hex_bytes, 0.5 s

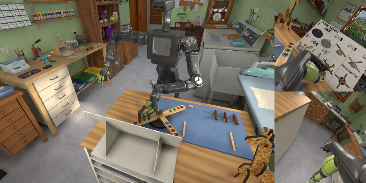R -315 641 1145, 0 100 0, -54 0 -84, 96, tips 15 -12 123, 21 106 124, 4 106 125, -13 107 122, -28 104 102. L 9 558 585, -82 33 -47, -49 2 87, 11, tips 16 -30 124, 24 -57 126, 7 -55 125, -10 -43 56, -22 -41 51. Base. Camera 1503, -2 56 83, 100 3 0

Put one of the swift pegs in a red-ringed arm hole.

8008008008008008000008008008008008008008008008008008008008008008007C27FB81D800800800FFF7F48018018008008007FE7F3801800800800800800800800800800
